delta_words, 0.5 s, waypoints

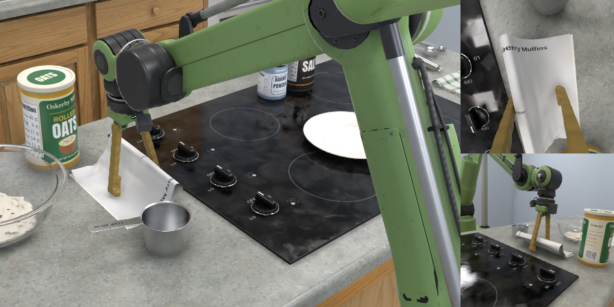R -147 712 1116, 5 100 5, -75 7 -66, 75. Camera 732, 2 50 86, 100 -5 0

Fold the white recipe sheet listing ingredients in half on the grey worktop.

R left 2 up 11 near 2 tipaway 12 tipright 14 open 11
